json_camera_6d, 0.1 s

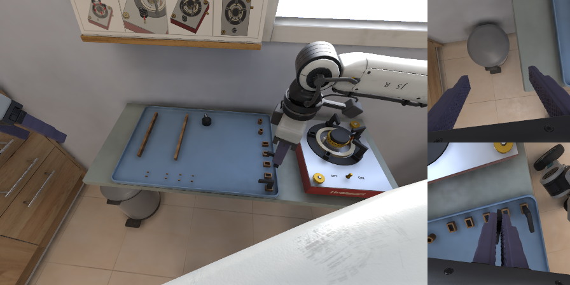R 175 40 509, 3 63 77, -49 68 -54, 7. L -447 -18 489, 3 35 94, 99 8 -6, 93. Base. Head -20 52. Camera 518, 0 -62 -79
{"right": {"position": [0.175, 0.040, 0.509], "rotation": [0.873, 0.361, -0.328, -0.487, 0.684, -0.543], "gripper": 0.007}, "left": {"position": [-0.447, -0.018, 0.489], "rotation": [0.096, -0.935, 0.341, 0.995, 0.080, -0.063], "gripper": 0.093}, "base": [0.000, 0.000, 0.000], "head": [-0.350, 0.906]}

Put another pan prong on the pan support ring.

{"right": {"position": [0.182, 0.030, 0.503], "rotation": [0.781, 0.472, -0.409, -0.624, 0.616, -0.480], "gripper": 0.005}, "left": {"position": [-0.447, -0.018, 0.489], "rotation": [0.096, -0.935, 0.341, 0.995, 0.080, -0.062], "gripper": 0.093}, "base": [0.000, 0.000, 0.000], "head": [-0.349, 0.904]}
